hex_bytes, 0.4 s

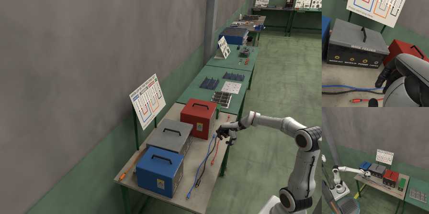R 411 1063 1249, -13 99 -6, -58 -3 81, 15, tips 24 41 155, 25 93 156, 9 61 106, -14 57 94, -31 56 85. Base. Camera 1318, -1 52 85, 100 3 0

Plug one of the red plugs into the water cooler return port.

7F97FF7FF800800800E308008008008008008008008008008008008008008008008582B19CE
